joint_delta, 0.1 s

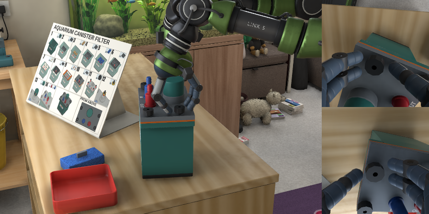R joints -17 23 79 -32 -94 -99, 635 -103 213, 0 15 -99, -37 92 14, 33, tips 0 -25 145, 12 24 146, -12 25 147. L joints -17 19 84 -17 -75 -142, 627 73 211, -12 -9 -99, 94 32 -14, 34, tips 0 26 145, 12 -25 146, -12 -25 147. Torso joints 845. Base. Camera 666 1128 672, 0 -92 -40, -100 0 -2

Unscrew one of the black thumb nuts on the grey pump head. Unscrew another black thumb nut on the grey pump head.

R496529456485385708501t500500500i500500500m500500500 L519492511631552246500t500500500i500500500m500500500
